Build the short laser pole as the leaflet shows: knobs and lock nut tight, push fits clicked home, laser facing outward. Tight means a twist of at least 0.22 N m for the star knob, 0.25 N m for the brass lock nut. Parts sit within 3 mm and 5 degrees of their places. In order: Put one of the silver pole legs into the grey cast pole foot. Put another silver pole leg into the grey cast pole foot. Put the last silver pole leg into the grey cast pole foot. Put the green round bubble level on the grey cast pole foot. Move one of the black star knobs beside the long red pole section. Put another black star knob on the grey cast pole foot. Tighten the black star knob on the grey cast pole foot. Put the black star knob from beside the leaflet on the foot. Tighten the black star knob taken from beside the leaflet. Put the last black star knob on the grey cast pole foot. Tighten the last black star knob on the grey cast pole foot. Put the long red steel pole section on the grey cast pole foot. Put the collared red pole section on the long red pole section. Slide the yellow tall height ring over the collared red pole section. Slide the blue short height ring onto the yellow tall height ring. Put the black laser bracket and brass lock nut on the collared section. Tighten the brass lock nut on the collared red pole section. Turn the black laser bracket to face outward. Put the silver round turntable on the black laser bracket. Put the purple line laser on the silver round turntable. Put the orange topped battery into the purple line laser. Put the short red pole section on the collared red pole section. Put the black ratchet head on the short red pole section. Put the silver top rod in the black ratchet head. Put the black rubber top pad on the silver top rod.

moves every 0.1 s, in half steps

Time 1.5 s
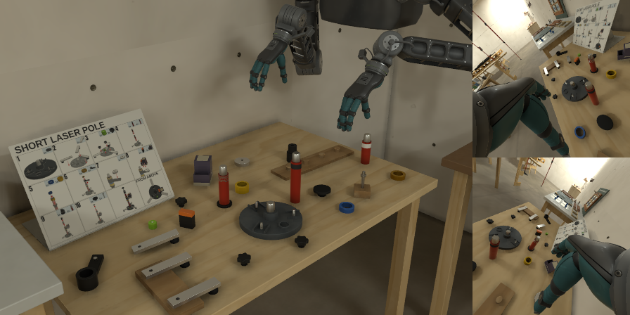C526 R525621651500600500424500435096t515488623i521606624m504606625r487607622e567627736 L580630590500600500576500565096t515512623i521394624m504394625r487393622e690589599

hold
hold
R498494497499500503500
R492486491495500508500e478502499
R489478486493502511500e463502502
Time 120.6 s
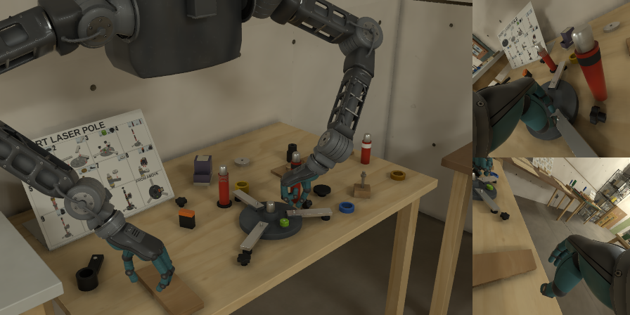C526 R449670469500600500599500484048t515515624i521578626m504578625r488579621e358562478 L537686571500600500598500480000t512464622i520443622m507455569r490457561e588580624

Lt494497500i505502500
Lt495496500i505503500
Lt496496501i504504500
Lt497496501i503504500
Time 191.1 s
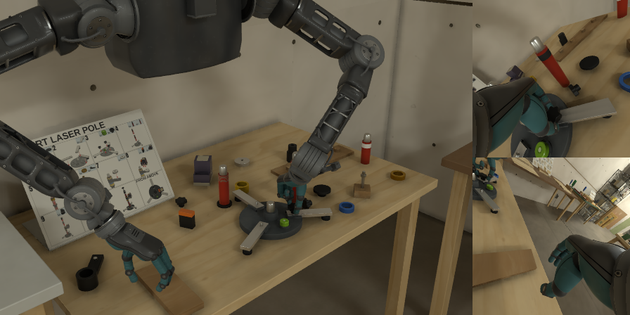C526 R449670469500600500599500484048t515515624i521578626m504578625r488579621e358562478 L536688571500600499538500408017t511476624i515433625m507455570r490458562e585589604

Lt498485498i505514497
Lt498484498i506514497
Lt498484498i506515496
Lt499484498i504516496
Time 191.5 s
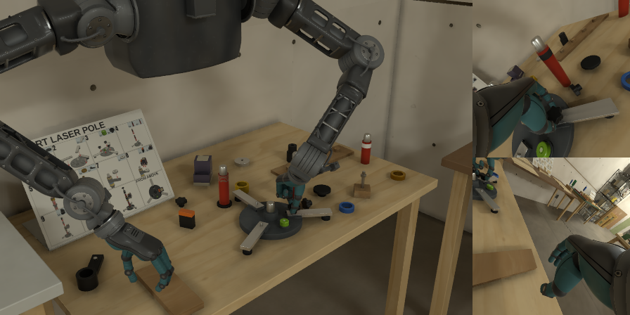C526 R448670469500600500599500484048t515515624i521578626m504578625r488579621e358562478 L535688571499600500538500408012t505471624i524434625m507455570r490458562e584589604

Lt500485498i502517496
Lt501486498
Lt496499500i503503500
Lt496502501i504499500
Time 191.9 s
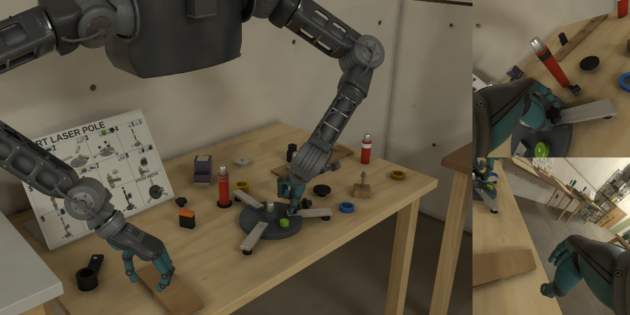C526 R449670469500600500599500484048t515515624i521578626m504578625r488579621e358562478 L536688571500600500538500408005t499468624i531439625m507455570r490458562e585589605

Lt497503500i503498499
Lt502506500i497494500
Lt510508500i490491500
Lt516509500i485492500
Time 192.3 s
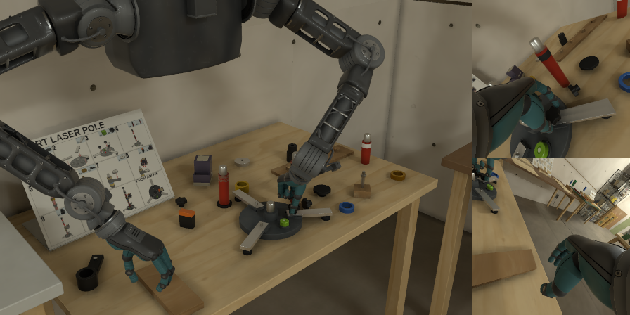C526 R449670469500600500599500484048t515515624i521578626m504578625r488579621e358562478 L536688571500600499538500408014t500474625i529433625m507455570r490458562e585589605

Lt514505500i486496500
Lt509498499i492503499
Lt504490498i497510498
Lt502486498i500514498
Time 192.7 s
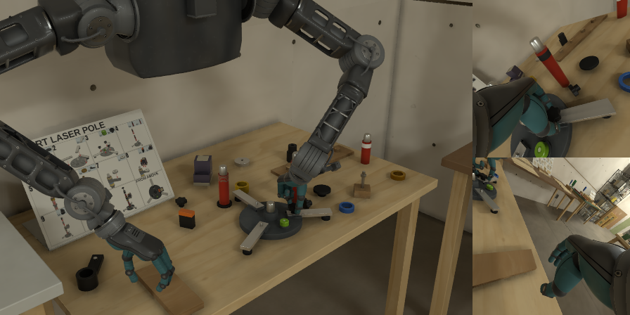C526 R449670469500600500599500484048t515515624i521578626m504578625r488579621e358562478 L536688571500600499538500408019t514477624i515432624m507455570r490458562e585589604

Lt499486498i502513498
hold
Lt497486497i504513497
Lt496485497i505513496
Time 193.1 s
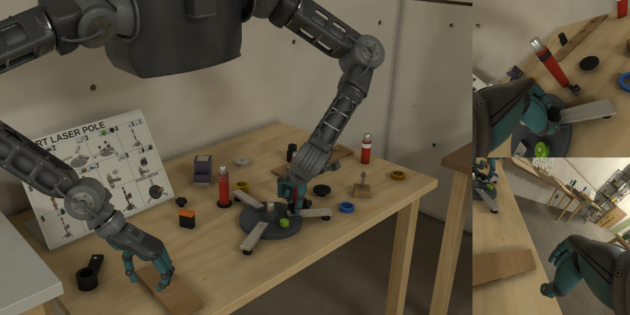C526 R449670469500600500599500484048t515515624i521578626m504578625r488579621e358562478 L536688571500600499538500408017t513476625i517433625m507455570r490458562e585589605

Lt495484497i506514496
L501502502t494483497i505515496
Lt494481497i504516496
Lt494481497
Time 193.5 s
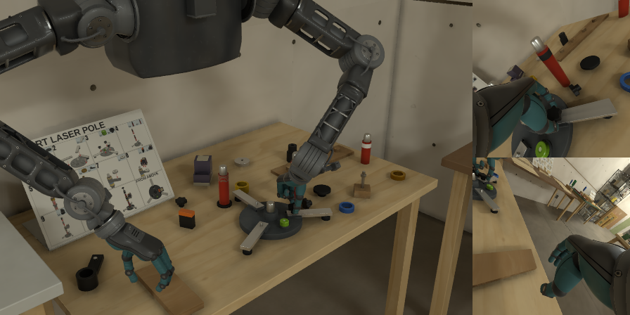C526 R449670469500600500599500484048t515515624i521578626m504578625r488579621e358562478 L536688571500600499539499408016t510475626i526434626m507455570r490458562e585589605

Lt495480497i501517496
Lt497484498i500514497
Lt493489498i500509498
Lt491496499i503499500
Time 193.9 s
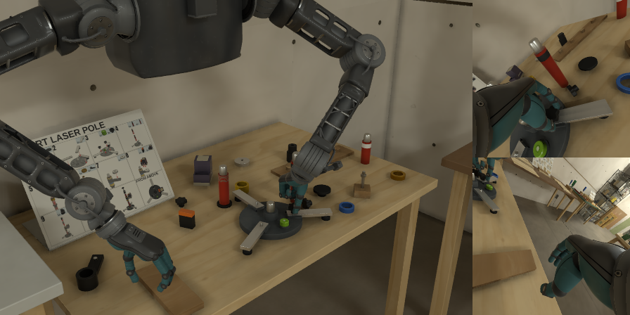C526 R449670469500600500599500484048t515515624i521578626m504578625r488579621e358562478 L537688571500600499539499408010t504473626i530440625m507455570r490458562e585589605

Lt491498498i504497500
Lt497500498i500494500
Lt508506499i492492500
Lt515509500i486492500
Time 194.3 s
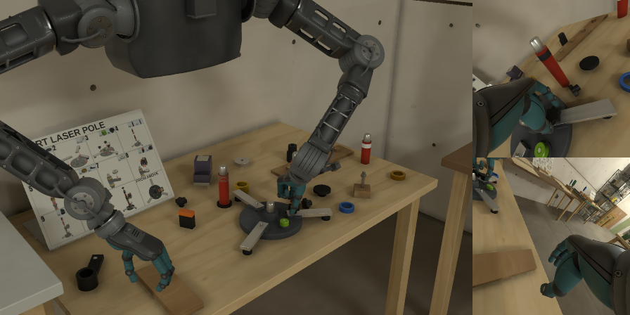C526 R449670469500600500599500484048t515515624i521578626m504578625r488579621e358562478 L536689571500600499538500408016t501475624i527433625m507455570r490458562e585589605

Lt515507500i485494500
Lt500498500i501500500
Lt504500500i497498500m499501504r500501503
Lt504500500i496499500r500502504
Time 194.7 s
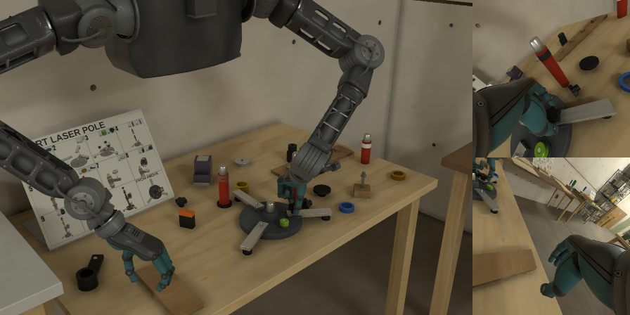C526 R449670469500600500599500484048t515515624i521578626m504578625r488579621e358562478 L536688571500600499538500408021t510478625i519429625m506456572r490459564e585589604

Lt508503499i495496500
Lt503503500i497498500
L500502500i499498500
hold
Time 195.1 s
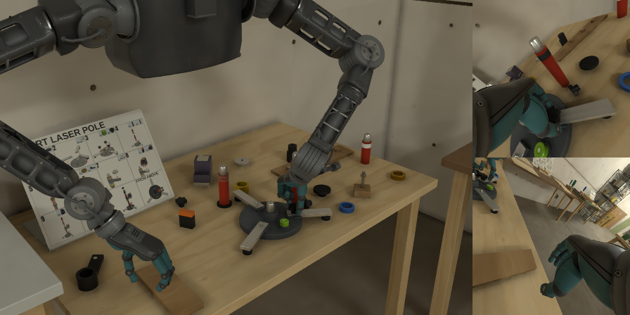C526 R449670469500600500599500484048t515515624i521578626m504578625r488579621e358562478 L536689571500600499538500408025t515481625i515426625m506456574r490460566e585589604

L500502500
hold
L502502499
hold
L500502500
hold
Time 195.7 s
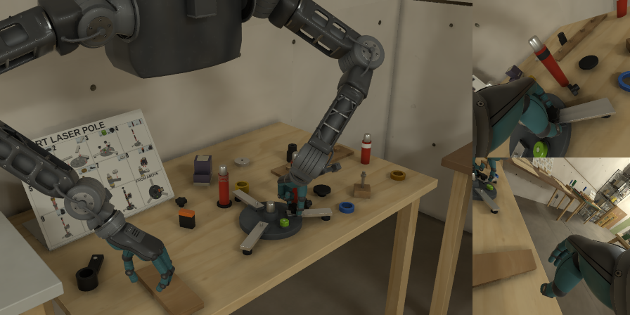C526 R449670469500600500599500484048t515515624i521578626m504578625r488579621e358562478 L536689571500600499538500408025t515481625i515426625m506456574r490460566e584589604

L500502500
hold
L500502500
hold
L500502500
hold
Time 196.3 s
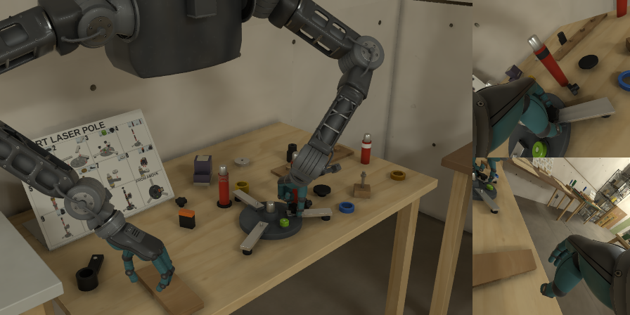C526 R449670469500600500599500484048t515515624i521578626m504578625r488579621e358562478 L536690571500600500538500408025t515481625i515426625m506456574r490460566e584590604

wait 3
L500498500
L500496500
L500494500
hold
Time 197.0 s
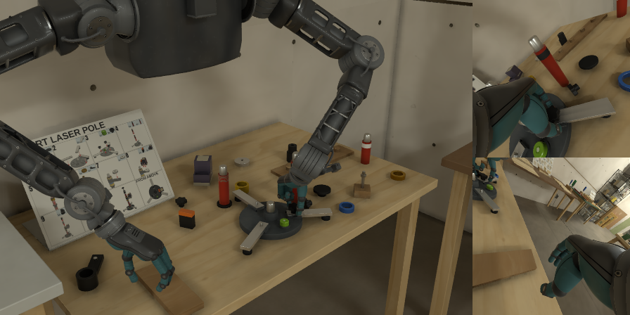C526 R449670469500600500599500484048t515515624i521578626m504578625r488579621e358562478 L536689571500600499538500408025t515481625i515426625m506456574r490460566e584589604

L500496500
hold
hold
hold
Lt500494500i500505500
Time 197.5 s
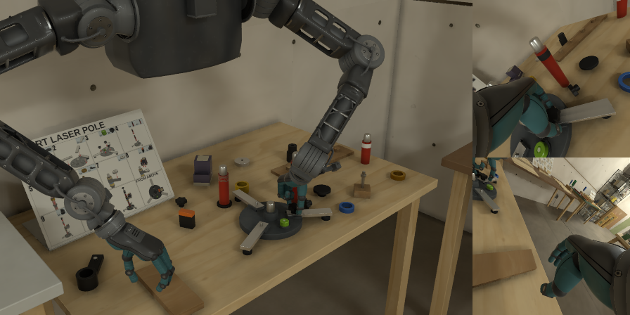C526 R449670469500600500599500484048t515515624i521578626m504578625r488579621e358562478 L536689571500600499538500408025t515481625i515426625m506456574r490460566e585589605

hold
Lt500494500
Lt500495500i500505500
Lt499500500
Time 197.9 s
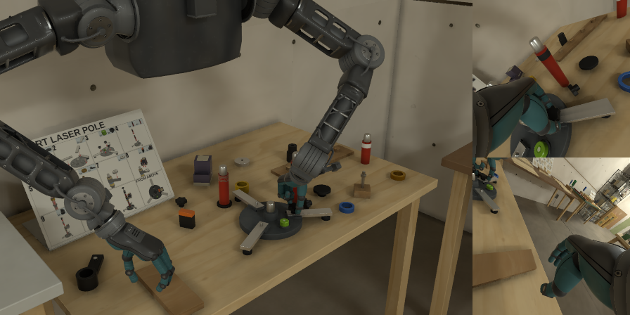C526 R449670469500600500599500484048t515515624i521578626m504578625r488579621e358562478 L536689571500600499538499408017t515475625i515431626m506456574r490460566e585589604

Li500505500
Lt500495499i500503499
Lt501489498i501507498m500500498r500500498
Lt501484496i501512496m500500497r500500497
Lm500500497r500500497
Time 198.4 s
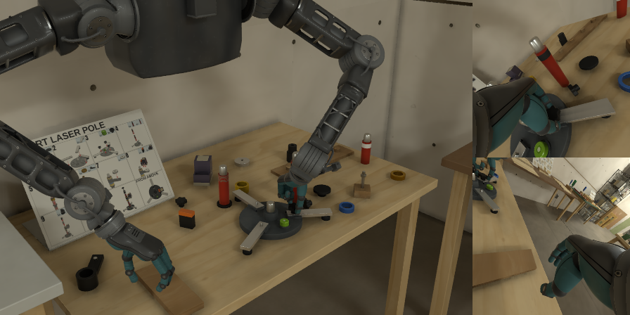C526 R449670469500600500599500484048t515515624i521578626m504578625r488579621e358562478 L536689571500600499538500408015t515475625i515433625m506456572r490460564e585589604

Lt501485496m500500497r500500497
Li502512497m500500497r500500497
Lm500500497r500500497
hold
Lm500500497r500499497
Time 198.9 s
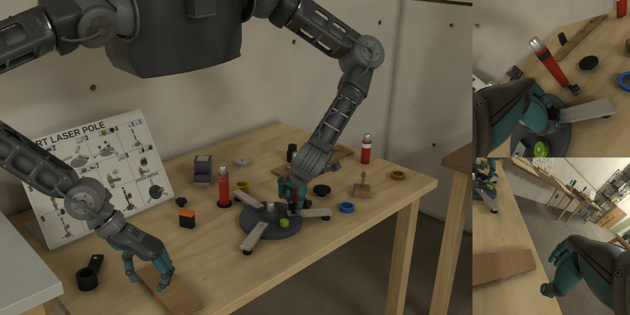C526 R449670469500600500599500484048t515515624i521578626m504578625r488579621e358562478 L536689571500600499538500408015t515474624i515433625m506456568r490460560e584589604

hold
Lm500500497r500499498
hold
Lm500499498r500499499
hold
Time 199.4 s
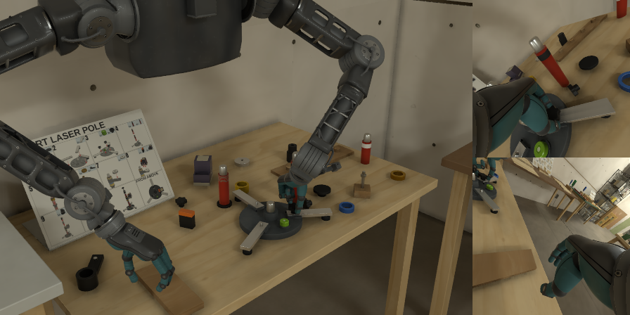C526 R449670469500600500599500484048t515515624i521578626m504578625r488579621e358562478 L536689571500600499538500408015t515474624i515433625m506455563r490458556e584589604

hold
Lr500499499
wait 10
L501500502500508500500
L501500502500520500500
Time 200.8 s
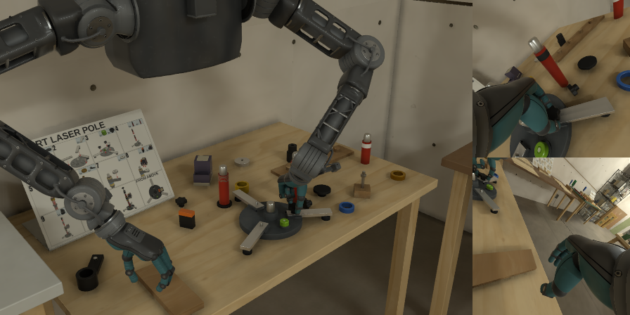C526 R449670469500600500599500484048t515515624i521578626m504578625r488579621e358562478 L536689571500600499534500406015t516474624i515433625m506455563r490457556e584589604

L500500500502528499500
L500500500502530499500
L501500502500532500500
L501500502500532500500t496486497
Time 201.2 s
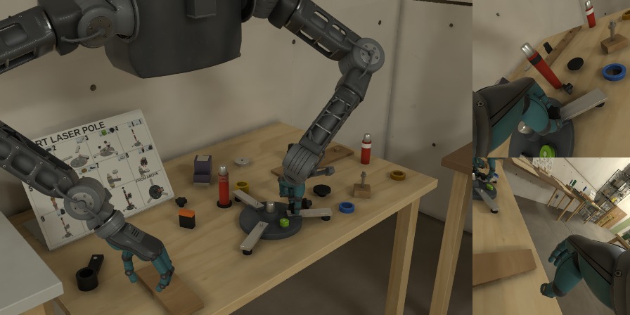C526 R448670469500600500599500484048t515515624i521578626m504578625r488579621e358562478 L536689571500600500512500401015t520474624i515432625m506455563r490457556e584590600

L500500500500532500500
L502500499500532500500
L502500499499532498500t492487496
L500500500499526498500
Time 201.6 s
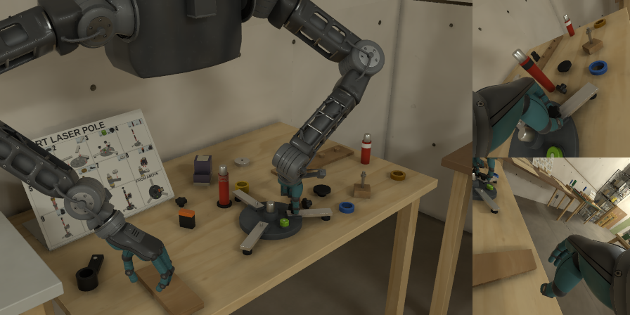C526 R448670469500600500599500484048t515515624i521578626m504578625r488579621e358562478 L536689571500600499490499401015t522473624i514431625m506455563r490457556e583590596

L502500499500494500500t489488496
hold
hold
hold
hold
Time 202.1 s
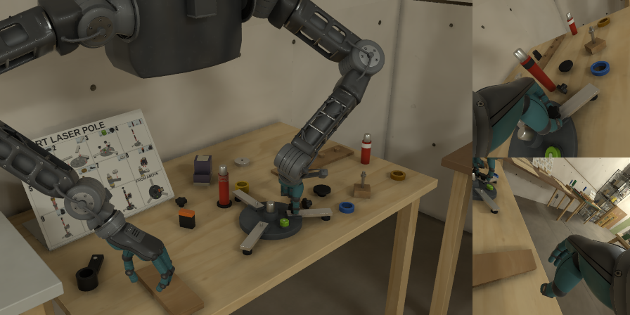C526 R449670469500600500599500484048t515515624i521578626m504578625r488579621e358562478 L536689570500600500495500400015t520473624i514431625m506455563r490457556e583590597

L500500500500500500500t493491498i502511498
Lt498498500i501503500
Lt500501500i500499500
Lt500503500i500497500
Lt499504500i500496500
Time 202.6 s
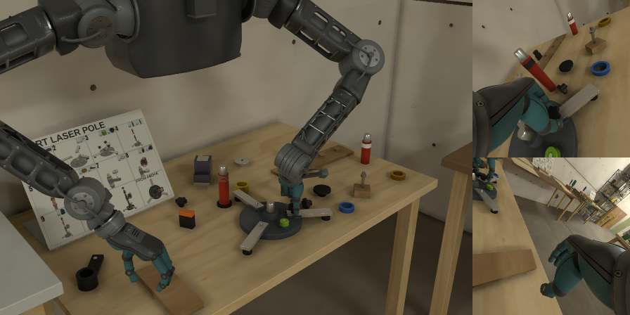C526 R449670469500600500599500484048t515515624i521578626m504578625r488579621e358562478 L536689570500600500496500400018t521475625i514429626m506455563r490457556e583590597

hold
Lt498503500i500499500m500501502r500501502
Lt497502500m500501506r500501505
Lt497502500m500502507r500501505
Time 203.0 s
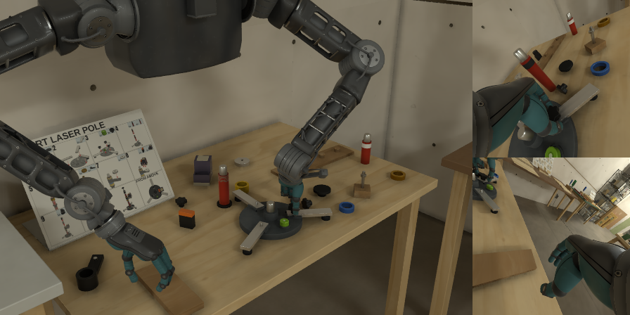C526 R449670469500600500599500484048t515515624i521578626m504578625r488579621e358562478 L536689570500600500495500400022t519479625i514426626m506456566r490458558e583590597

Lt497501500i501500500m500501507r500501505
Lm500500502r500501505
Lt498500500m500500502r500501505
Lm500500502
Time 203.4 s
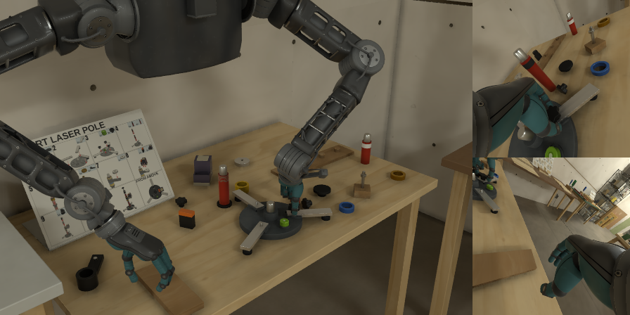C526 R449670469500600500599500484048t515515624i521578626m504578625r488579621e358562478 L536689570500600500495500400023t516480625i515426626m506457571r490459565e583590597

hold
Lm500499502
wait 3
L500500500500498500500i500501500
hold
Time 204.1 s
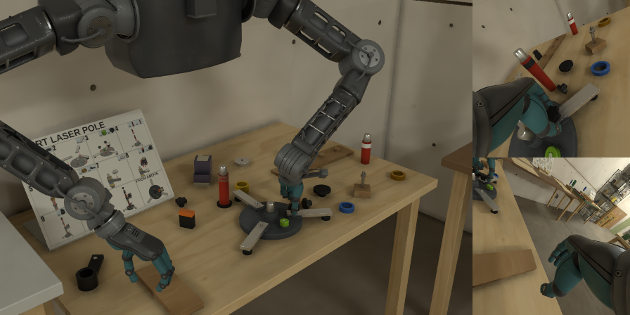C526 R449670469500600500599500484048t515515624i521578626m504578625r488579621e358562478 L536689570500600500496500400023t515480625i515426626m506456574r490460566e583590597

L501500502500498500500
L501500502500498500500
hold
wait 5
Lt500494500i500506500
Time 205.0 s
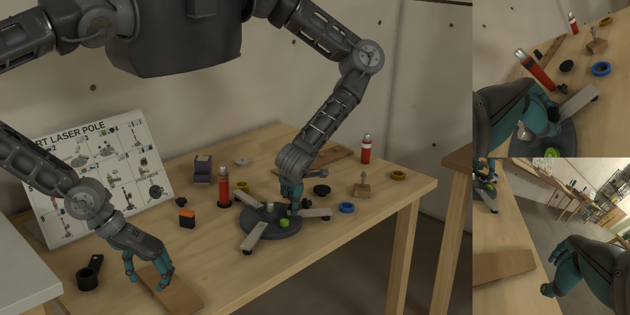C526 R449670469500600500599500484048t515515624i521578626m504578625r488579621e358562478 L536689571500600500497500400023t515479625i515427626m506456574r490460566e583590597

hold
Lt500495500i500506500
Lt500497499i500504499
Lt500492498i501509498m500500498r500500498
Lt501487496i502514496m500500497r500500497
Lt501486497m500500497r500500497
Li502514497m500500497r500500497
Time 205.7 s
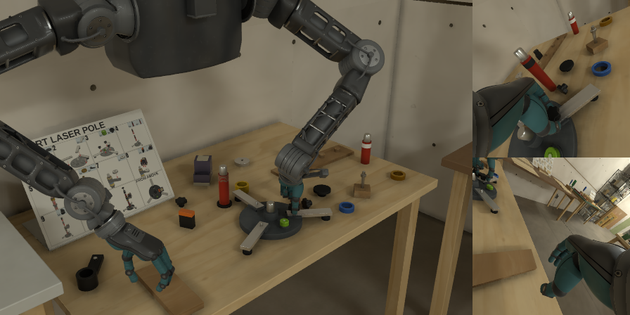C526 R449670469500600500599500484048t515515624i521578626m504578625r488579621e358562478 L536689571500600500497500400017t516476624i515431625m506456571r490459563e583590597

Lt500486497m500500497r500500497
Lm500500497r500500497
Li501514496m500500497r500500497
hold
Lm500500497r500499497
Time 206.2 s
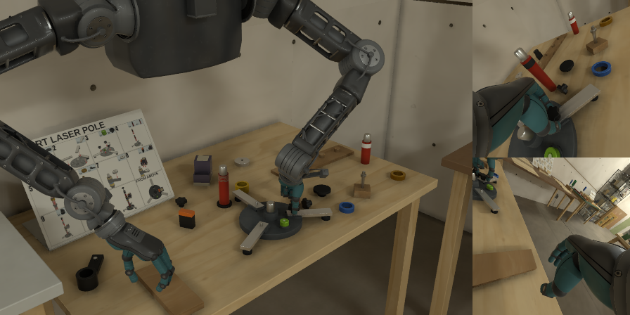C526 R449670469500600500599500484048t515515624i521578626m504578625r488579621e358562478 L536689571500600500497500400017t516476624i515431625m506456567r490459559e583590597

hold
Lm500500497
Lm500499498r500499499
hold
hold
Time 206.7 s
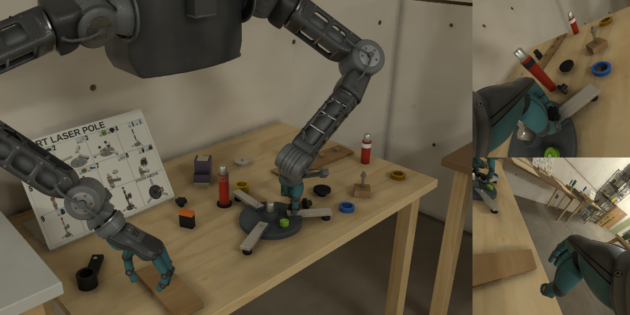C526 R449670469500600500599500484048t515515624i521578626m504578625r488579621e358562478 L536689571500600500497500400017t516476624i514431625m506455563r490458556e583590597

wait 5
L500500500500502500500
L500500500500510500500
L500498500500518500500
L500500500500522500500
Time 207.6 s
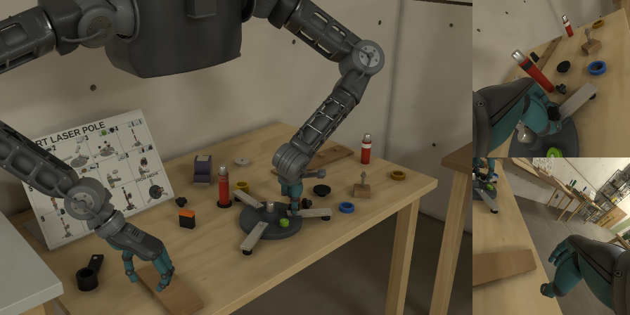C526 R449670469500600500599500484048t515515624i521578626m504578625r488579621e358562478 L536689571500600500488500401018t517476624i514431625m506455563r490458556e583590596

L500500500500522500500
L502500499500522500500
L502500499500520500500t496486497r500499500
L500498500500516500500
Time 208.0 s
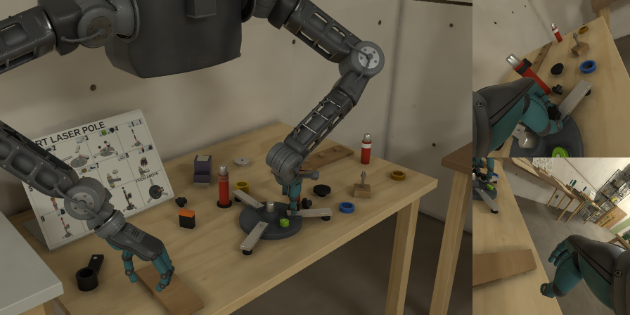C526 R449670469500600500599500484048t515515624i521578626m504578625r488579621e358562478 L536689571499600500474500403018t519476625i514430625m506455563r490457556e582591594

L500500500500512500500
L500500500500510500500t494486497
L500500500500508500500
L496500500500508500500
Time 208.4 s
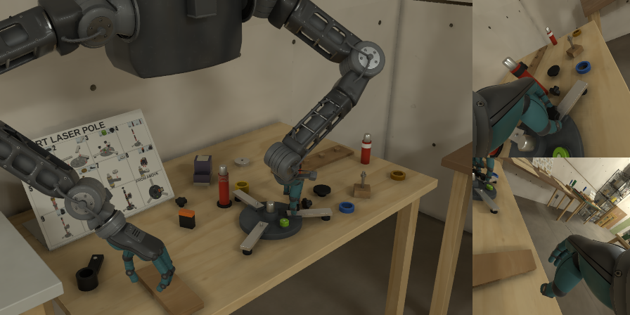C526 R449670469500600500599500484048t515515624i521578626m504578625r488579621e358562478 L537689570500600499468499405017t518475625i514431625m506455563r490457556e582590593

L495500503500508500500
L497500502500508500500
L497500502500508500500
L497500502501508502500
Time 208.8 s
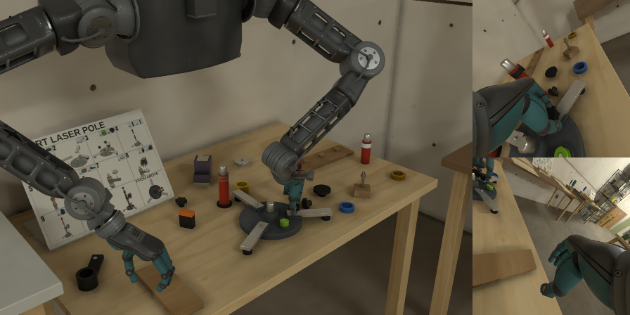C526 R449670469500600500599500484048t515515624i521578626m504578625r488579621e358562478 L537689570500600499462499407017t518475625i515431625m506455563r490457556e582590592

L497500502501514502500t495487497i503514497
L497500502500520500500
L497500502500522500500
L497500502501522502500
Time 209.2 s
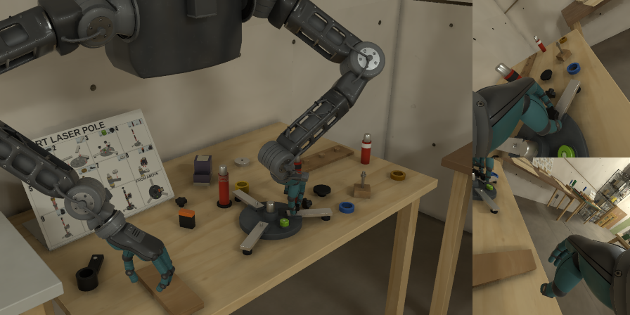C526 R449670469500600500599500484048t515515624i521578626m504578625r488579621e358562478 L537689570500600499450499413016t518475625i516433625m506455563r490457556e582590590

L497500502500522500500
L496500500500522500500
L496500500502522499500
L497500499500522500500
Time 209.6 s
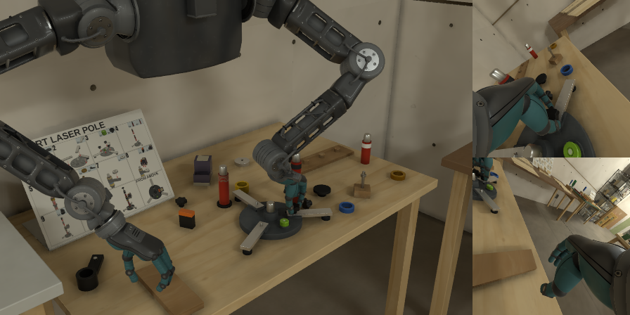C526 R449670469500600500599500484048t515515624i521578626m504578625r488579621e358562478 L537689570500600500437500423015t516474625i516432625m506455563r490457556e581590588

L499500498500522500500
L502500499500522500500
L501500497500522500500
L501500497500522500500
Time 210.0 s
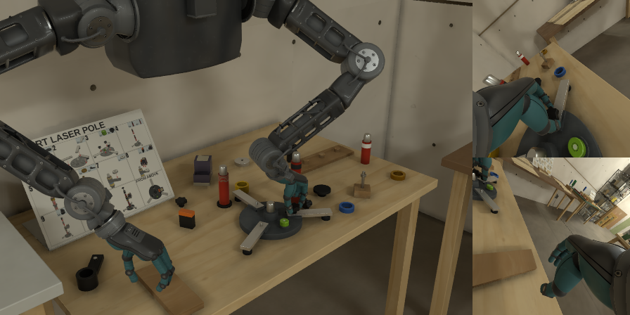C526 R449670469500600500599500484048t515515624i521578626m504578625r488579621e358562478 L537689570500600500425500434015t517474625i515432625m506455563r490457556e581589586

L502500499500516500500
L501500497500510500500
L500500500500508500500
L500500500500508500500
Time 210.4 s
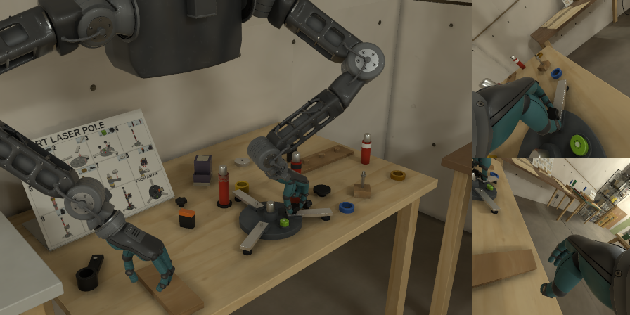C526 R449670469500600500599500484048t515515624i521578626m504578625r488579621e358562478 L537689570500600500421500439015t518474625i515432625m506455563r490457556e581589584

L499500498500510500500t494489496
L499500498500510500500
L500500500500508500500
L502500499500508500500
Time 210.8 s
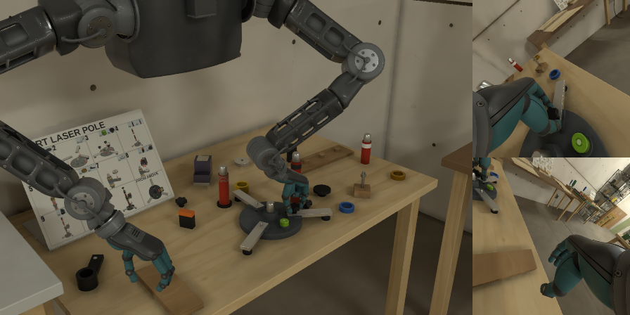C526 R449670469500600500599500484048t515515624i521578626m504578625r488579621e358562478 L537689570500600500417500444015t518474624i515432625m506455563r490457556e581589584

L501500497500508500500
hold
hold
L499500498500500500500t495492498i502510497
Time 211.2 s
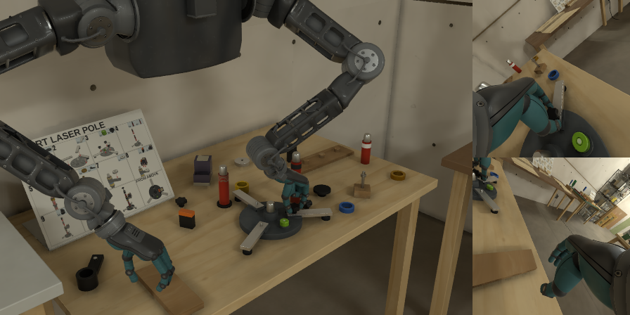C526 R449670469500600500599500484048t515515624i521578626m504578625r488579621e358562478 L537689570500600501416500445015t518474624i515432625m506455563r490457556e581589583

Lt499498500i501503500
Lt500501500i500499500
Lt500504500i500497500
Li500497500
